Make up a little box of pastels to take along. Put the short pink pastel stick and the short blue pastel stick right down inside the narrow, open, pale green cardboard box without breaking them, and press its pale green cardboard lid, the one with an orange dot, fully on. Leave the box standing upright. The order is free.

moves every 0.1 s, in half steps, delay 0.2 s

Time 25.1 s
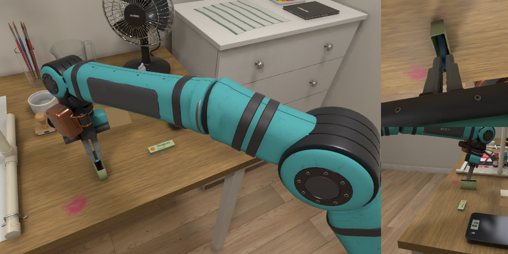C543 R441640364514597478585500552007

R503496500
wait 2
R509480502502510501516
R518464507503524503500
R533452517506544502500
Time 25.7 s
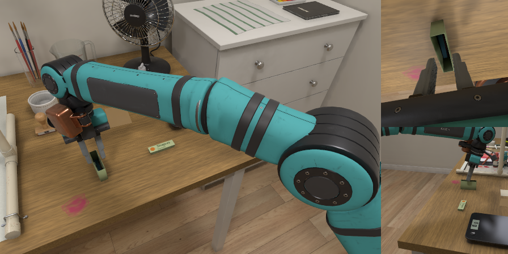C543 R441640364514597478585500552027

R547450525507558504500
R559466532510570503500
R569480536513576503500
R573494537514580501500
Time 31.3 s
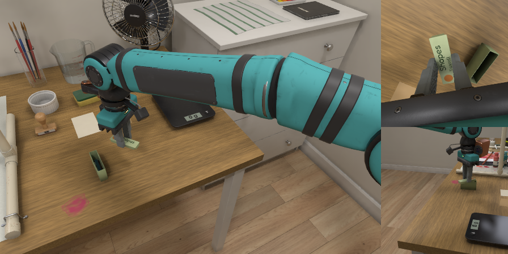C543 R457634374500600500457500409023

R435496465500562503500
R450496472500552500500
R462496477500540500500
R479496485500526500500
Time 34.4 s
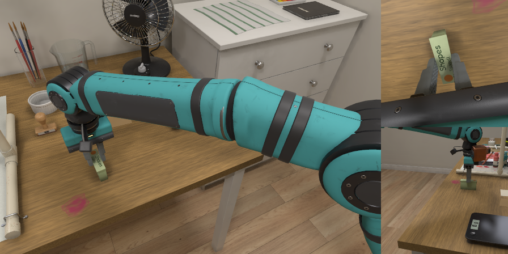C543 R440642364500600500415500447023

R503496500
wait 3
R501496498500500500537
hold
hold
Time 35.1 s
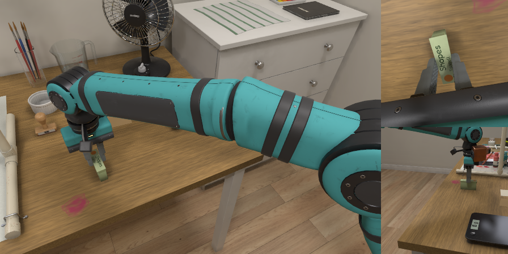C543 R440643365500600500415500447036

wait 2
R503496500
R503486500
R503470500
R503444500
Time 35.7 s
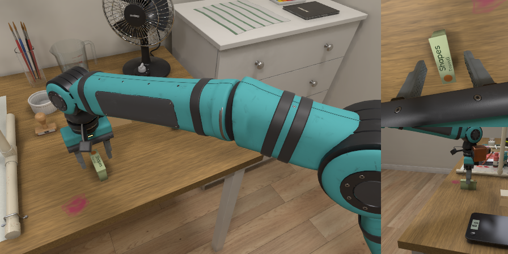C543 R440643364500600500415500447060

R503420500
R504406498
R503402500
R503412500
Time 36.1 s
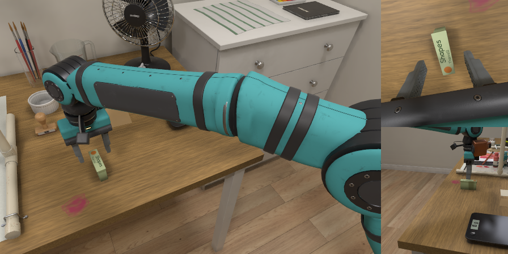C543 R440635365500600500415500447060

R501426498
R501446498
R503466497
hold
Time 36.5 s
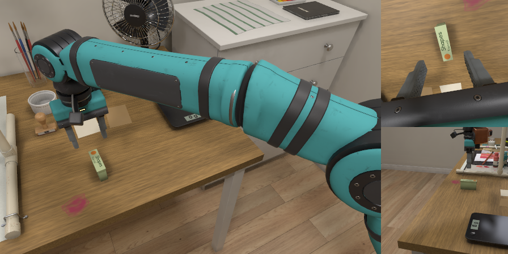C543 R440621365500600500415500447060

hold
R503496500
hold
hold
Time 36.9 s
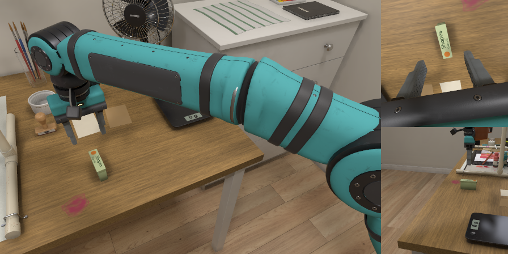C543 R440619364500600500415500447060

hold
hold
hold
hold
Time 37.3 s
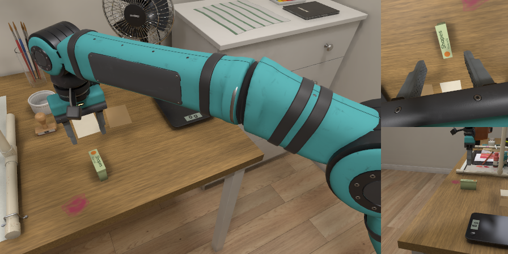C543 R440619364500600500415500447060

hold
hold
hold
hold
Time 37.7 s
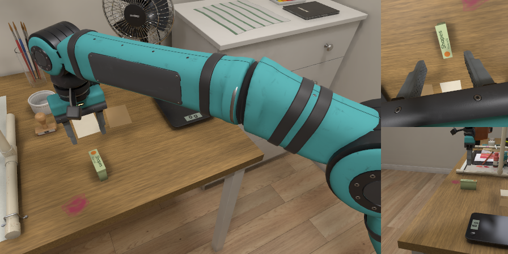C543 R440619364500600500415500447060

done
